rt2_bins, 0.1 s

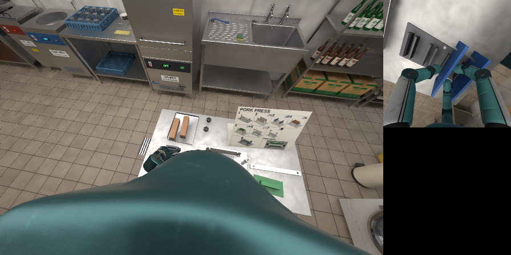R 263 200 69, 0 0 -100, -100 0 0, 32, tips 0 -24 152, 21 12 152, -21 12 152. Base. Camera 94 11 866, 47 8 -88, 17 -99 0

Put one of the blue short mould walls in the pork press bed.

0 128 128 127 128 127 128 200 128 128 128 128 128 128 128 128 128 128 128 128
